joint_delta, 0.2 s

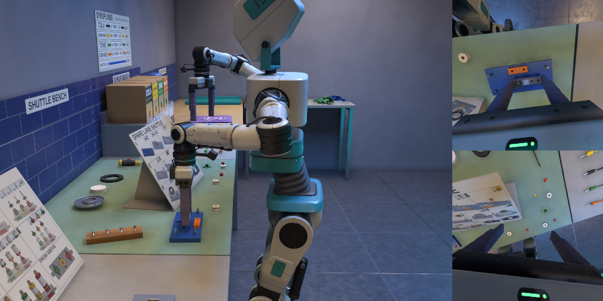R joints 115 46 -89 115 -66 100 -89, 370 -180 258, 0 0 -100, -35 -94 0, 128. L joints 113 101 -121 129 -99 86 40, 283 419 51, 0 0 -100, -19 98 0, 73. Torso joints 386. Base. Camera -57 1610 565, 17 -95 -24, -98 -18 -1

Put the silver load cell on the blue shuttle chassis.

L487496488496487477504490 B500500500
